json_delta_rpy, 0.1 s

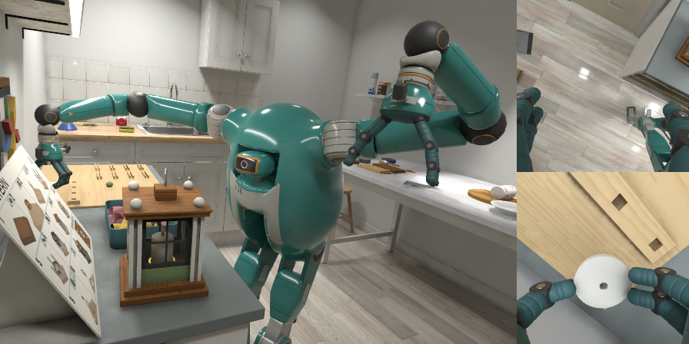R 492 -583 66, 0 0 -100, -41 91 0, 49, tips 0 -35 132, 12 32 131, -12 32 131. L 325 453 339, 30 0 -95, 0 -100 0, 126, tips 0 75 145, 12 -74 147, -12 -74 147. Base. Camera 955 643 451, -77 -59 -23, -62 77 10

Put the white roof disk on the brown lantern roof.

{"right": {"position": {"x": 0.1, "y": 19.5, "z": 8.4}, "rotation": {"roll": -0.1, "pitch": -0.1, "yaw": 0.5}, "grip": 0.27}}
